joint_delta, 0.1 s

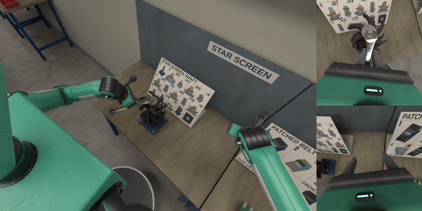R joints 69 77 -75 119 -120 61 43, 582 -396 330, 56 5 -83, 9 -100 1, 80. L joints 33 32 -48 135 -146 95 35, 474 83 286, 46 -30 -84, -54 -84 0, 21. Torso joints 778. Base. Camera 147 -255 956, 46 30 -83, 57 -82 2

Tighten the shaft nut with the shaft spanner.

L497501499500498498500479 B500500500
